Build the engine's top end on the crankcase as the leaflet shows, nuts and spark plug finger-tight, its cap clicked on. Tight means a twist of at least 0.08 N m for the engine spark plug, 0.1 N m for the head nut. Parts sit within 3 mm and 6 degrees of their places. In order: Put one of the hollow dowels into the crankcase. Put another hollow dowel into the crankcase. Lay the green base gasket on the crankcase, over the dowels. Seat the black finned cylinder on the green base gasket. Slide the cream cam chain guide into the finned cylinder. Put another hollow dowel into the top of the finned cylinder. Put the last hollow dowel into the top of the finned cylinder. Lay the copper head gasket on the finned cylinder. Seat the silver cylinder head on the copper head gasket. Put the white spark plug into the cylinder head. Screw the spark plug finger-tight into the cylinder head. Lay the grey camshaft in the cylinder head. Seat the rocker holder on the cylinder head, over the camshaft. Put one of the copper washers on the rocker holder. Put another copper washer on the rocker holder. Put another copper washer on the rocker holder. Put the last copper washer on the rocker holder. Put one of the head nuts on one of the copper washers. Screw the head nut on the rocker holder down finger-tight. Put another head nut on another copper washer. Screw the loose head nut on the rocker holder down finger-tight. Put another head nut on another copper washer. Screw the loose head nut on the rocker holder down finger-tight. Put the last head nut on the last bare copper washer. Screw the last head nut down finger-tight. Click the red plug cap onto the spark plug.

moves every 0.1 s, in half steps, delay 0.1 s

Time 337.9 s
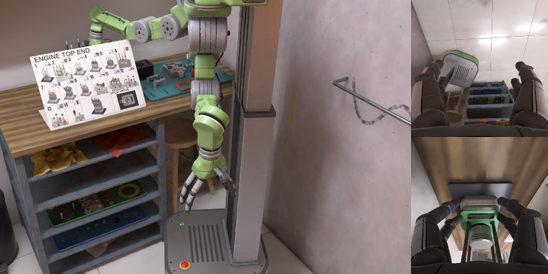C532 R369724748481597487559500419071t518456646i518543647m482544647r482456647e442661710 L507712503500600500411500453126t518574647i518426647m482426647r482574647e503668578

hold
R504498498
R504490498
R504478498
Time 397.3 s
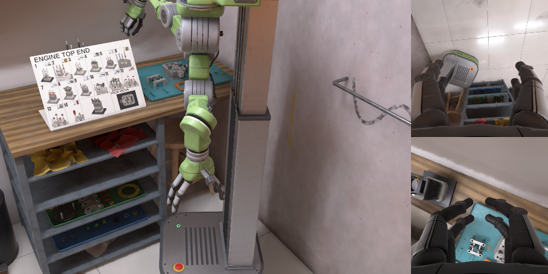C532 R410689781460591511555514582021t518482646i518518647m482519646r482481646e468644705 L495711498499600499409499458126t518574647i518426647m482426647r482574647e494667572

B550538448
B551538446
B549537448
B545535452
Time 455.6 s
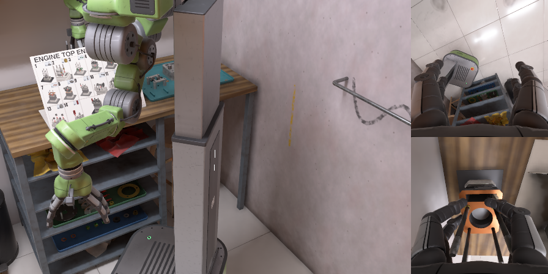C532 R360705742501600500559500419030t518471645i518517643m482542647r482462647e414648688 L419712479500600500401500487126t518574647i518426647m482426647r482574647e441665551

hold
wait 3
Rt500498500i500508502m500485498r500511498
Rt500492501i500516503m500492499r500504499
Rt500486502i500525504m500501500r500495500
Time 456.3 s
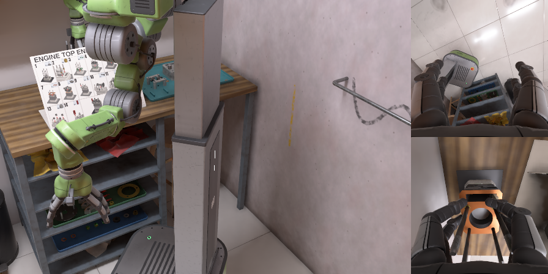C532 R360705742501600500559499419032t518471645i518518643m482542647r482462647e414648688 L419712479500600500401500487126t518574647i518426647m482426647r482574647e441665551

Rt500485502i500527504m500503500r500492500
Rt500490500i500530503m500503499r500491500
Ri500533502
Ri500536501m500502500
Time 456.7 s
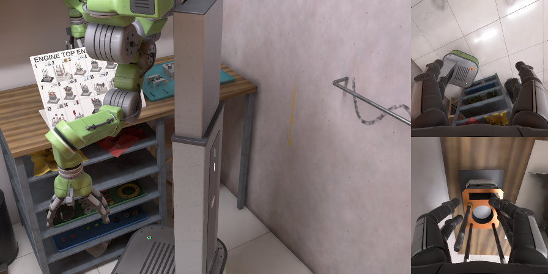C532 R359704743501600500559500420054t519455647i518525644m482544647r482456647e414647689 L419712480500600500401500487126t518574647i518426647m482426647r482574647e441665551

Ri500538500
Ri500541498
Ri500544497
Ri500547496
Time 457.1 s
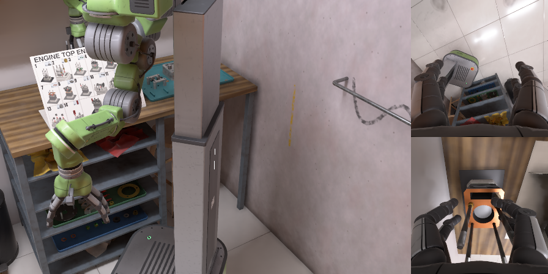C532 R359704743501600500560500420059t518454646i518529645m482547647r482454646e414647689 L419712480500600500401500487126t518574647i518426647m482426647r482574647e441665551

Ri500549495
R511510488i500552494
Ri500553492
Ri500554491
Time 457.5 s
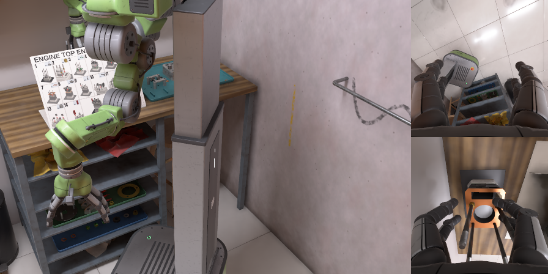C532 R359704744501600500560500420062t518454646i518531645m482547647r482454646e414647689 L419712480500600500401500487126t518574647i518426647m482426647r482574647e441665551

Ri500555490
Ri500555490
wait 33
R514510483
R515510481498502501500
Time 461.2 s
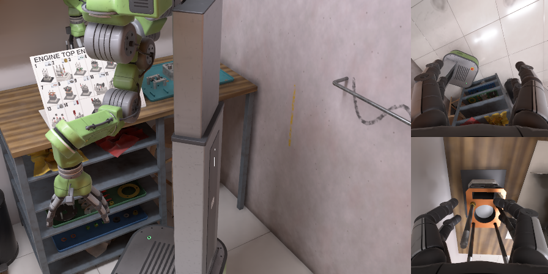C532 R359704744500600501560501420063t518454646i518533645m482547647r482454646e414647689 L419712480500600500401500487126t518574647i518426647m482426647r482574647e441665551

R515502481
R515490481
R514480483
R512480484
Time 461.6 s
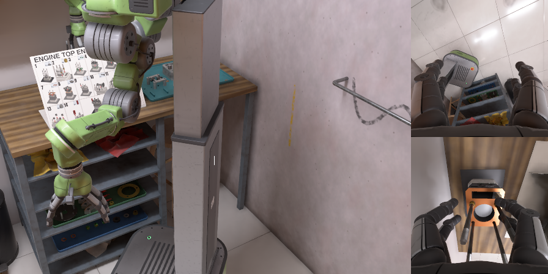C532 R360702743500600500560500420086t518454646i518556646m482547647r482454646e415647688 L419711480500600500401500487126t518574647i518426647m482426647r482574647e441665551

R503480495i500488502
R500490500500502500500i500467508
Ri500465508
R499500502
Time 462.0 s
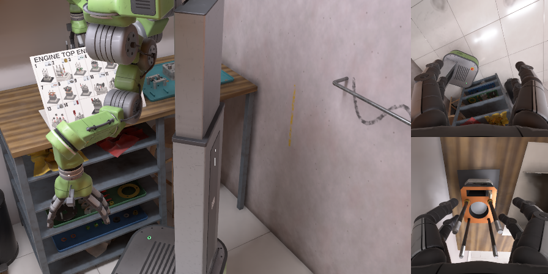C532 R361699741500600500559500419091t518454646i518560644m482547647r482454646e415646688 L419712479500600500401500486126t518574647i518426647m482426647r482574647e441665551

Ri500491501
hold
hold
R503482497t500492500i500507500m500508499r500492500
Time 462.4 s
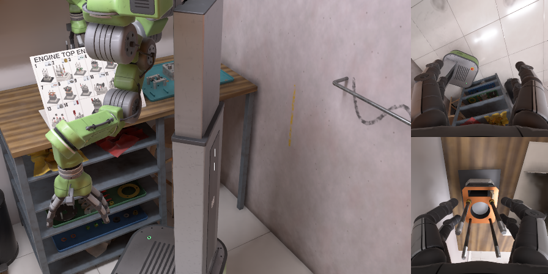C532 R360699742500600500559500419078t518454646i518547646m482547647r482454646e415646688 L419712480500600500401500487126t518574647i518426647m482426647r482574647e441665551

R501468497t500491500i500508500r500491500
R502454499499504504500m500507500
R504448501496512507500
R512456507490532516500
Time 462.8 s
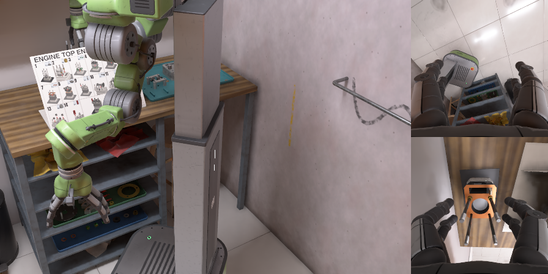C532 R360692742498600500557501418093t519445646i518554646m482554646r482446647e415644688 L419712480500600500401500487126t518574647i518426647m482426647r482574647e441665551

R518470509484550524500
R522480510480560525500
R524480509478564524500
R525480507475566520500
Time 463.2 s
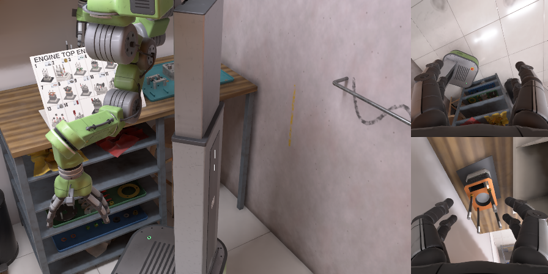C532 R363686744481598493523497403094t519445646i518555646m482555647r482445646e422641690 L419712479500600500401500487126t518574647i518426647m482426647r482574647e441665551

R526478502472566517500
R527478500469566514500
R529478499468566510500
R532480496466564504500e530496497
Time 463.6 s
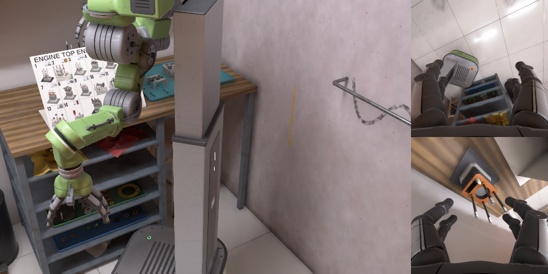C532 R368682745464592487476477406094t519445646i518555646m482555647r482445646e431640689 L419712480500600500401500486126t518574647i518426647m482426647r482574647e441665551

R534482494465564500500e528502496
R535486491463564497500e525504494
R537488491464564492500e523500493
R538492488463562488500e519500494
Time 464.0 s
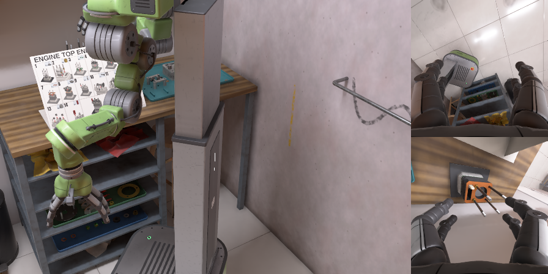C532 R375678743457588483437456436094t519445646i518555646m482555647r482445646e437640688 L419712480500600500401500486126t518574647i518426647m482426647r482574647e441665551

R540494488464562484500e517498495 Le500502500
R542500487464562480500e513496494 Le500506500
R545502488467562475500e511498495
R545506490470560471500e509496495 Le500504500
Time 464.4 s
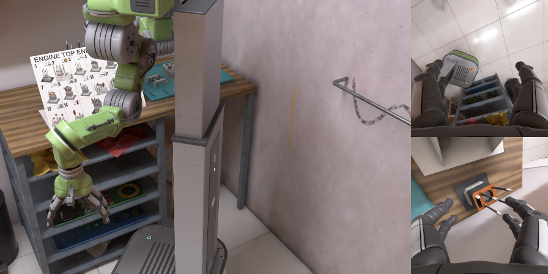C532 R382678741458589480414454477094t519445646i518555646m482555647r482445646e441640686 L419712480500600500401500487126t518574647i518426647m482426647r482574647e441665551

R550510493474560468500e507500496
R553510496477562467500e507498496
R557512501481564466500e508496498 Le500500500
R558514505485564465500e506498498
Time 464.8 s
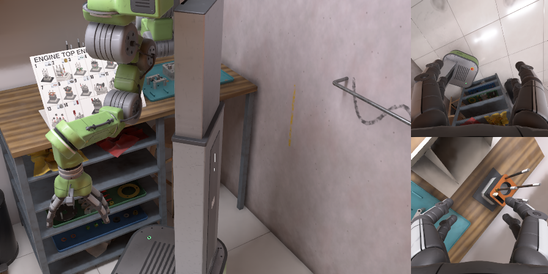C532 R394680740470593479408478532094t519445646i518555646m482555647r482445646e443640685 L419712480500600500401500487126t518574647i518426647m482426647r482574647e441666551

R561516508487564464500e506496500 Le500504500
R565514515491564465500e508498500
R569512519496566468500e511502501
R570512522499568471500e514506498
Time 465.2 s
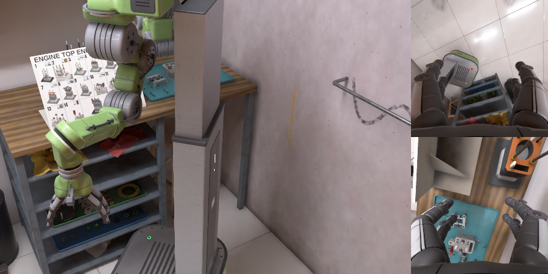C532 R408684743485597482431503572094t519445646i518555646m482555647r482445646e445639685 L419712480500600500401500486126t518574647i518426647m482426647r482574647e441666551

R572514524502570474500
R575516525504570480500
R575516527505572484500
R576518529508572491500
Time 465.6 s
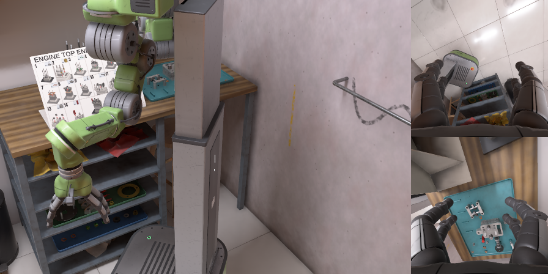C532 R423688749494599488477510597094t519445646i518555646m482555647r482445646e449640684 L419712480500600500401500487126t518574647i518426647m482426647r482574647e441666551

R578522530510572497500
R580526530511572503500
R578528530513570509500e537546484 Le501490502
R581532532517570516500
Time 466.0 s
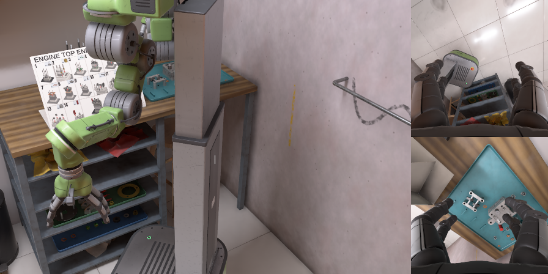C532 R440693756491600499530504595094t519445646i518555646m482555647r482445646e455644683 L419712480500600500401500486126t518574647i518426647m482426647r482574647e441666551

R581536534520568519500
R585542537524564522500
R583550537526558523500
R570562531525546521500
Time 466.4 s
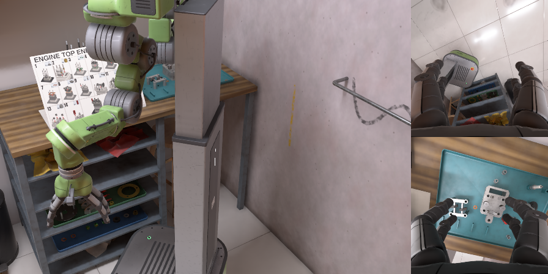C532 R457701765481596519572500570094t519445646i518555646m482555647r482445646e464654678 L419712480500600500401500487126t518574647i518426647m482426647r482574647e441665551

R551568524521532514500
R529566514513518507500
R512556507507508502500
R502546501
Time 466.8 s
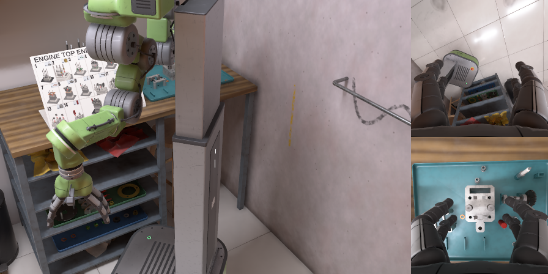C532 R466715770477591534585501553094t519445646i518555646m482555647r482445646e468663673 L419712479500600500401500486126t518574647i518426647m482426647r482574647e441665551

R499536498
R499524498
R499516498
R499506498
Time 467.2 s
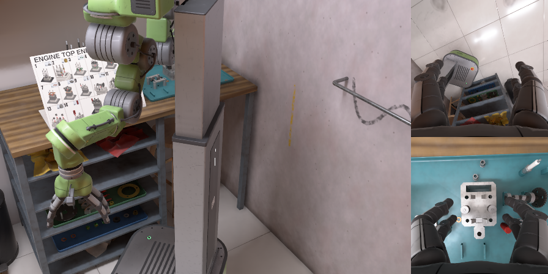C532 R467722770478591535585500553094t519445646i518555646m482555647r482445646e468667672 L419712479500600500401500487126t518574647i518426647m482426647r482574647e441665551

hold
Re499512498 Le500498500
hold
hold
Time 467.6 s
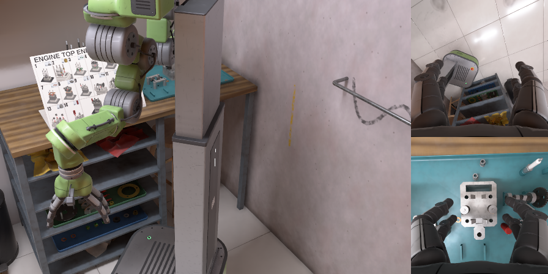C532 R467723770478591536585500553094t519445646i518555646m482555647r482445646e468668672 L419712479500600500401500486126t518574647i518426647m482426647r482574647e441665551

hold
hold
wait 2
R498512501
R498524501
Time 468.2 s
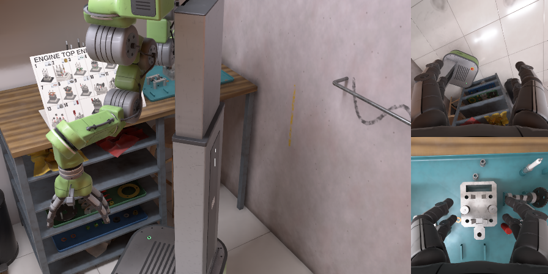C532 R467723770478591536585500553094t519445646i518555646m482555647r482445646e468668672 L419712479500600500401500486126t518574647i518426647m482426647r482574647e441665551

R498532501
R498534499
R499534498
R500528500
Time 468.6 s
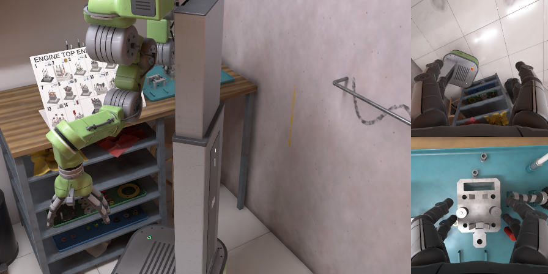C532 R466730770477591535585500553094t519445646i518555646m482555647r482445646e468670672 L419712480500600500401500487126t518574647i518426647m482426647r482574647e441665551

R501520497
R499510498
R499506498
hold
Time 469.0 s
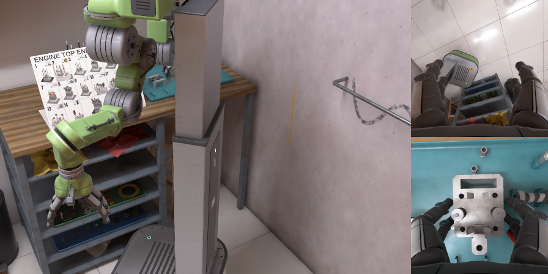C532 R466734770478591535585500553094t519445646i518555646m482555647r482445646e468672672 L419712480500600500401500487126t518574647i518426647m482426647r482574647e441665551

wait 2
Rt500508500i500494500m500496500r500505500
hold
Ri500494500m500496500r500505500
Rt500499500i500494500m500495500r500505500
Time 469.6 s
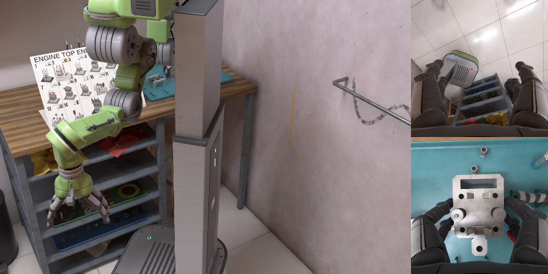C532 R466734770478591536585500553085t519450646i518551646m482552647r482448646e468672672 L419712479500600500401500487126t518574647i518426647m482426647r482574647e441665551

Rt500496500i500494500m500495500r500505500
Ri500494500m500495500r500505500
Ri500499500m500495500r500501500
Rm500495500
Rt500509500i500490500m500491499r500510500
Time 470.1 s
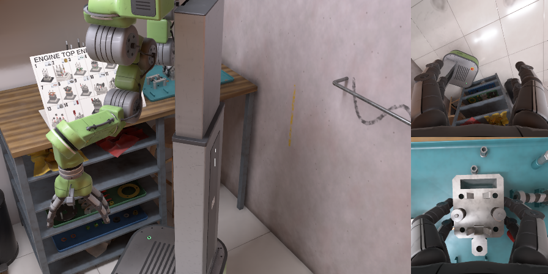C532 R466734771478591536585500553083t519447646i518547646m482547647r482451646e468672672 L419712480500600500401500487126t518574647i518426647m482426647r482574647e441665551

Rt500522499i500471496m500473496r500529497
Rt500533495i500456489m500457489r500546490
Rt500534494i500452486m500453487r500550487
hold
R501498497502500499500m500453486
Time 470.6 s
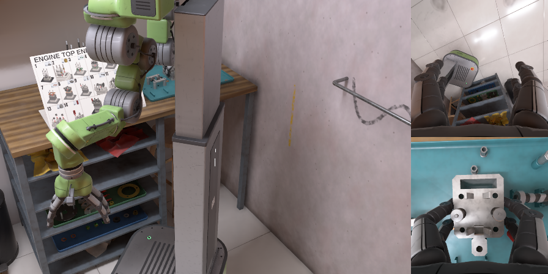C532 R466734771477591536585500553075t519453646i518544646m482544646r482453646e468672672 L419712480500600500401500487126t518574647i518426647m482426647r482574647e441665551

hold
hold
R501490498
R499480498
R496462499501496498500
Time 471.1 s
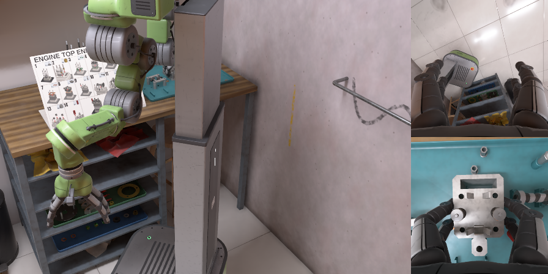C532 R466734770478591536585500553075t519453646i518544646m482544646r482453647e468672672 L419712480500600500401500486126t518574647i518426647m482426647r482574647e441665551

R489448499503488495500
R478444496503472491500
R464454492502458485500
R456462493502444480500
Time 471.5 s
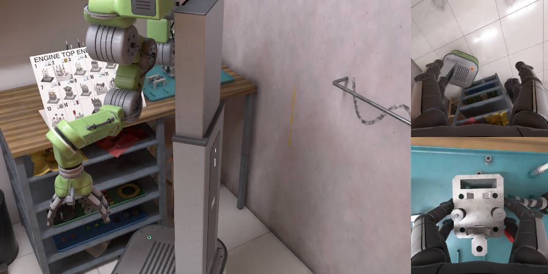C532 R464727770478591534579496561075t518453646i518544646m482544646r482453647e467670672 L419711480500600500401500487126t518574647i518426647m482426647r482574647e441665551

R450470493504436478500
R448472493505432475500
R448474489503430476500
R450474486504428478500
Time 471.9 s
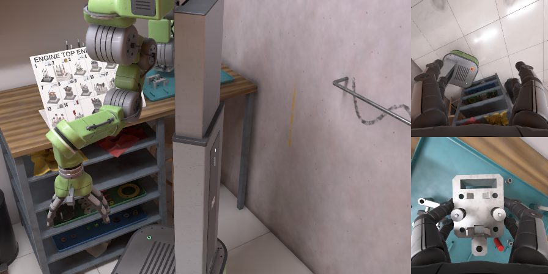C532 R453722769480594527543484589075t518453646i518544646m482544646r482453647e464667675 L419711480500600500401500487126t518574647i518426647m482426647r482574647e441665551

R452474486504428478500
R451474484502430479500
R453474483502430480500
R455474483502430480500
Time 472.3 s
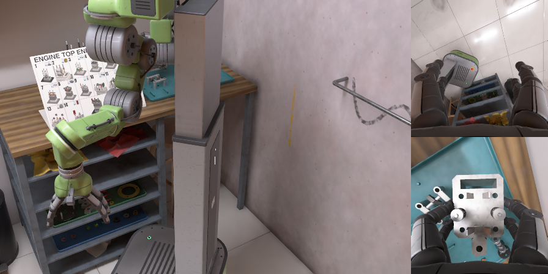C532 R443718766484597519489480597075t518453646i518544646m482544646r482453647e459666678 L419712480500600500401500487126t518574647i518426647m482426647r482574647e441665551

R457474482500428481500
R457472482500428481500
R458474479501430483500
R458472479501430483500
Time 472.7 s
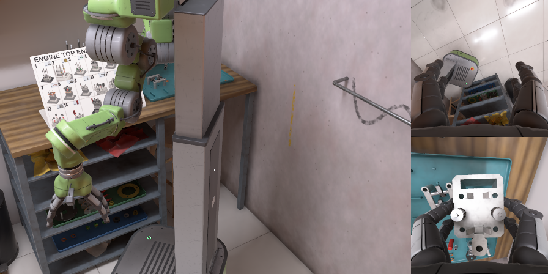C532 R433714763490599512438484577075t518453646i518544646m482544646r482453647e455664680 L419711480500600500401500487126t518574647i518426647m482426647r482574647e441665551

R459472477499428482500
R459470477499428482500
R461470476497428484500
R464470478497430484500
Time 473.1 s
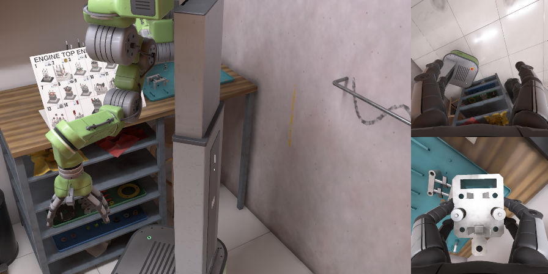C532 R424710758498600509406495535075t518453646i518544646m482544646r482453647e449662681 L419712480500600500401500487126t518574647i518426647m482426647r482574647e441665551

R464468478497430482500
R463470474497428482500
R463468474495428483500
R465466473495428483500
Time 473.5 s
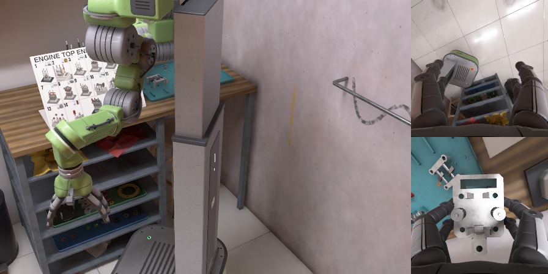C532 R416705754507599508402508482075t518453646i518544646m482544646r482453647e444660681 L419712480500600500401500487126t518574647i518426647m482426647r482574647e441665551

R466466473495430483500
R466466473493430483500
R465464473492430481500
R464464471492430481500e472476490
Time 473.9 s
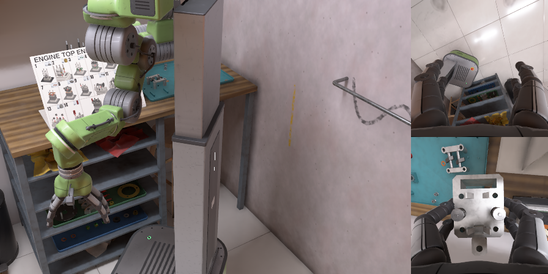C532 R409699749515598509426517435075t518453646i518544646m482544646r482453647e438658680 L419712480500600500401500487126t518574647i518426647m482426647r482574647e441665551

R465466469492430481500
R465464469490430480500
R465464467490430480500
R463460468490430480500
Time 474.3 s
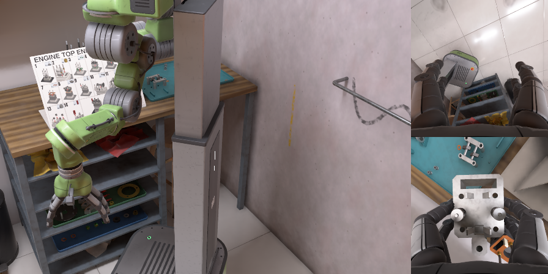C532 R401694743524596513472519406075t518453646i518544646m482544646r482453647e433655677 L419712480500600500401500487126t518574647i518426647m482426647r482574647e441664551

R462462466489430478500
R460460464489432478500
R460460464489434478500
R458460467490442480500
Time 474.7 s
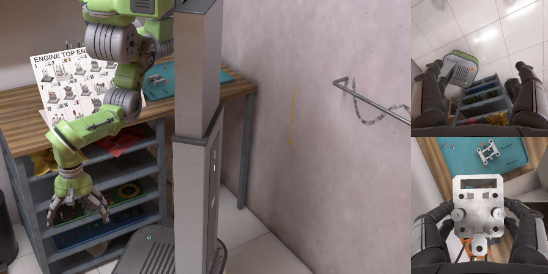C532 R393687737531593519525512404075t518453646i518544646m482544646r482453647e427652674 L419712480500600500401500487126t518574647i518426647m482426647r482574647e441664551

R455462470490452482500
R451462477495472489500
R450466486499488496500
R449472491
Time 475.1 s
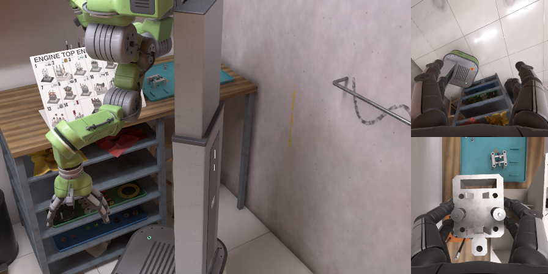C532 R383680731535591525557500418075t518453646i518544646m482544646r482453647e421644672 L419712480500600500401500487126t518574647i518426647m482426647r482574647e441664551

R451480492
R454484493
R456490493
R457492490501500502500
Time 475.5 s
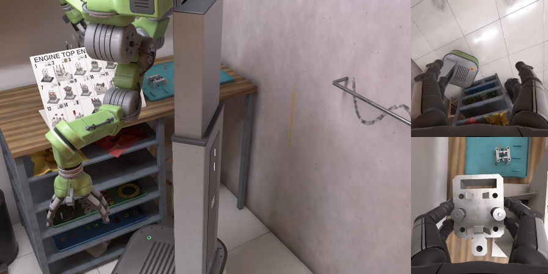C532 R372677730535590525558500419075t518453646i518544646m482544646r482453647e413638673 L419712480500600500401500487126t518574647i518426647m482426647r482574647e441664551

R457492490
R455492491
R455492491
R456492493
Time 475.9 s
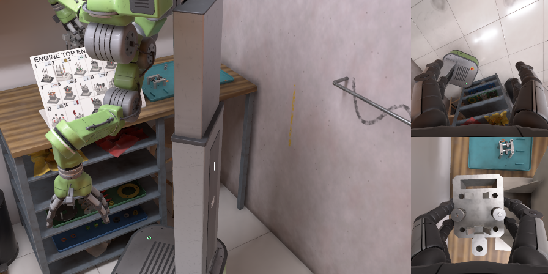C532 R362677729535590525558500419075t518453646i518544646m482544646r482453647e406635675 L419712480500600500401500487126t518574647i518426647m482426647r482574647e441664551

R456492493
R456492493e466462504 Le500502500
R458492492e466464504
R456490493
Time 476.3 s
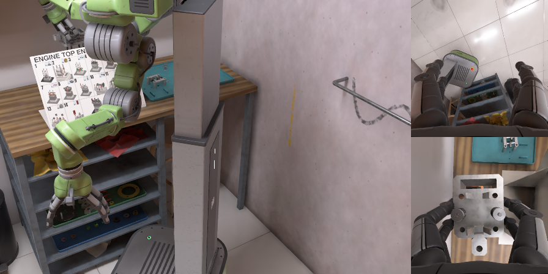C532 R352677728535590524558499419075t518453646i518544646m482544646r482453647e398630676 L419712480500600500401500487126t518574647i518426647m482426647r482574647e441664551

R457492490
R462490493
R473492494
R486490494
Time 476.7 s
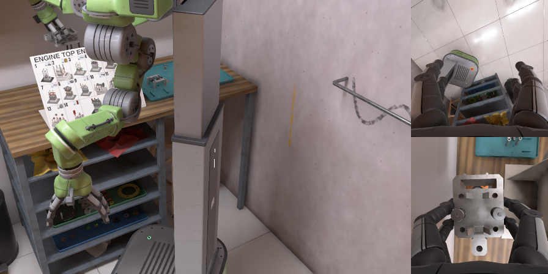C532 R343677727535590525558499419075t518453646i518544646m482544646r482453647e391623677 L419712480500600500401500487126t518574647i518426647m482426647r482574647e441665551

hold
hold
hold
hold
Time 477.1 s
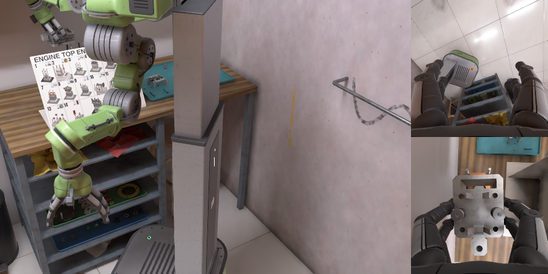C532 R341677727535590525558500419075t518453646i518544646m482544646r482453647e389621677 L419712480500600500401500487126t518574647i518426647m482426647r482574647e441665551

hold
R505492496
R507490496
hold
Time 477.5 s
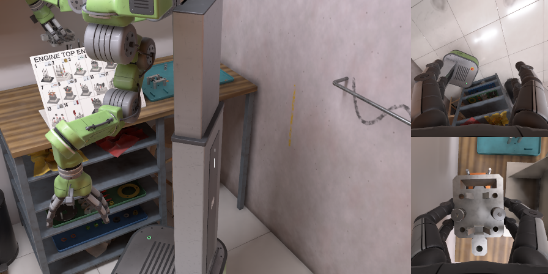C532 R341677727534591525558500419075t518453646i518544646m482544646r482453647e389621677 L419712480500600500401500487126t518574647i518426647m482426647r482574647e441665551

hold
hold
R505492494
hold
hold
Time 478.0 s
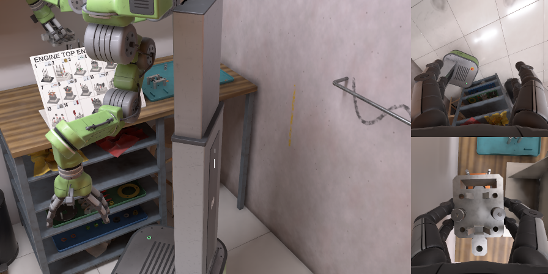C532 R341676727534591525558500419075t518453646i518544646m482544646r482453647e389621677 L419712480500600500401500487126t518574647i518426647m482426647r482574647e441665551

hold
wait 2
R514492504
R527492513
R542494522
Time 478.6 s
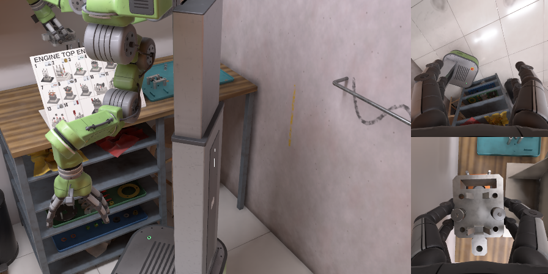C532 R343676728534591525558500419075t518453646i518544646m482544646r482453647e390622677 L419712480500600500401500487126t518574647i518426647m482426647r482574647e441665551

R551492530
R549492529
R538492522
R528494515
